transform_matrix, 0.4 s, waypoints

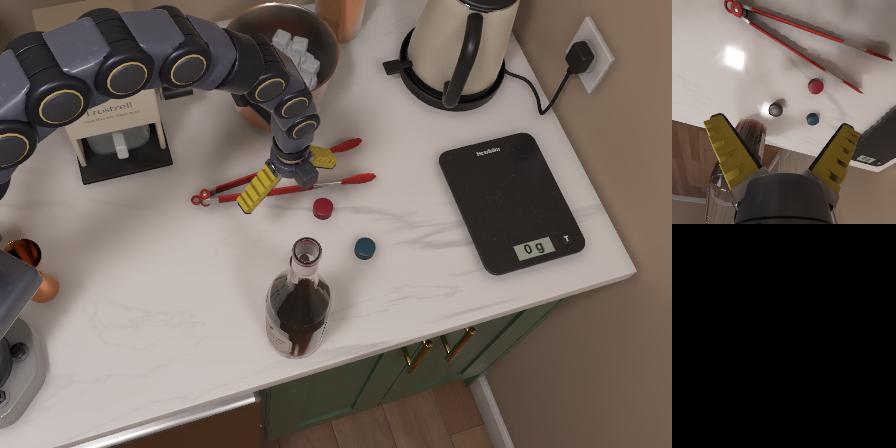R 249 380 1051, 0 0 -100, 48 88 0, 88. Camera 444 -55 1933, -11 42 -90, 89 45 10
matrix: -0.876 0.483 -0.002 0.249 0.483 0.876 -0.003 0.380 0.000 -0.004 -1.000 1.051; gripper: 0.088

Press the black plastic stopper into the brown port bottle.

matrix: -0.890 0.455 0.003 0.247 0.455 0.890 -0.002 0.402 -0.004 0.000 -1.000 0.972
